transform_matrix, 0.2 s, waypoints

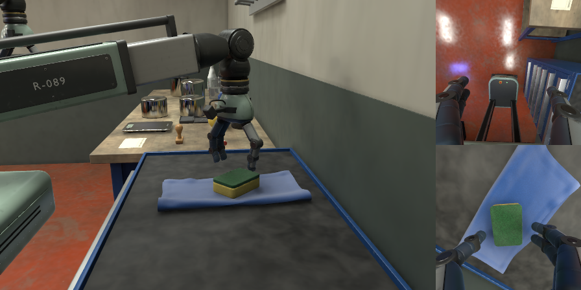R 284 -638 83, 0 0 -100, 74 68 0, 76, tips 0 -47 145, 12 46 146, -12 46 147. L 611 -54 242, 0 0 -100, 0 -100 0, 126, tips 0 75 145, 12 -74 147, -12 -74 147. Camera -450 -571 335, 96 -4 -29, -4 -100 -2
right matrix: -0.678 0.735 -0.001 0.284 0.735 0.678 -0.001 -0.638 0.000 -0.001 -1.000 0.083; gripper: 0.076; thumb: 0.000 -0.047 0.145; index: 0.012 0.046 0.146; middle: -0.012 0.046 0.147
left matrix: 1.000 0.000 0.001 0.611 0.000 -1.000 0.002 -0.054 0.001 -0.002 -1.000 0.242; gripper: 0.126; thumb: 0.000 0.075 0.145; index: 0.012 -0.074 0.147; middle: -0.012 -0.074 0.147

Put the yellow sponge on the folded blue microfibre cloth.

right matrix: -0.678 0.735 -0.002 0.282 0.735 0.678 0.001 -0.635 0.002 -0.001 -1.000 0.134; index: 0.012 0.047 0.146
left matrix: 1.000 0.000 0.001 0.611 0.000 -1.000 0.001 -0.053 0.001 -0.001 -1.000 0.242
